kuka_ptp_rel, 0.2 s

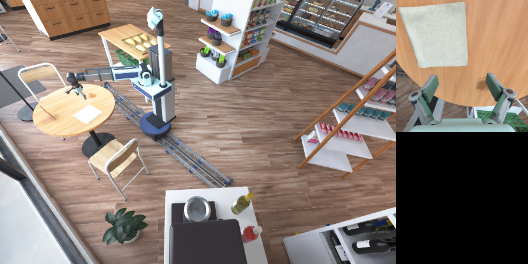R joints 26 94 88 98 0 -94 -35, 631 -279 144, 0 0 -100, 17 -99 0, 96. Torso joints 586. Base. Camera 1005 1376 1411, -53 -33 -78, -64 76 11

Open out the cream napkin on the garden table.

PTP_REL {A1 -0.81, A2 -0.34, A3 0.0, A4 0.0, A5 -0.31, A6 0.25, A7 0.41}
